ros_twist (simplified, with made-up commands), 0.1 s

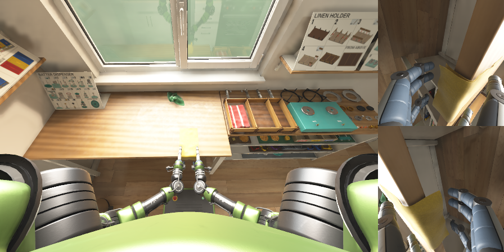R 374 -50 732, 64 12 -76, -77 8 -64, 102, tips 0 -97 132, 12 21 146, -12 21 146. L 377 51 733, 64 -12 -76, 77 7 64, 101, tips 0 97 133, 12 -21 147, -12 -21 146. Base. Head 0 58. Camera 100 0 1645, 53 0 -85, 0 -100 0

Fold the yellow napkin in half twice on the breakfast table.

right_twist: {linear: {x: 0.069, y: -0.005, z: -0.006}, angular: {x: 0.00, y: 0.00, z: 0.00}}
right_gripper: {position: 0.102}
right_thumb: {thumb_x: 0.000, thumb_y: 0.000, thumb_z: 0.000}
right_index: {index_x: 0.000, index_y: 0.000, index_z: 0.000}
right_middle: {middle_x: 0.000, middle_y: 0.000, middle_z: 0.000}
left_twist: {linear: {x: 0.064, y: -0.008, z: 0.005}, angular: {x: 0.00, y: 0.00, z: 0.00}}
left_gripper: {position: 0.101}
left_thumb: {thumb_x: 0.000, thumb_y: 0.000, thumb_z: 0.000}
left_index: {index_x: 0.000, index_y: 0.000, index_z: 0.000}
left_middle: {middle_x: 0.000, middle_y: 0.000, middle_z: 0.000}
cmd_vel: {linear: {x: 0.000, y: 0.000}, angular: {z: 0.00}}
head: {pan: 0.00, tilt: 0.00}
